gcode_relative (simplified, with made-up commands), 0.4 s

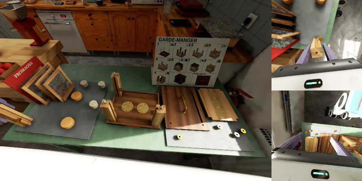R 260 -404 339, 0 0 -100, 0 100 0, 128. L 275 604 122, 0 0 -100, -95 -32 0, 56. Base. Head 6 53. Camera 144 8 544, 60 6 -80, 10 -99 0

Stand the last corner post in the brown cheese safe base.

T2 G91 G1 X-0.2 Y0.5 Z-10.1
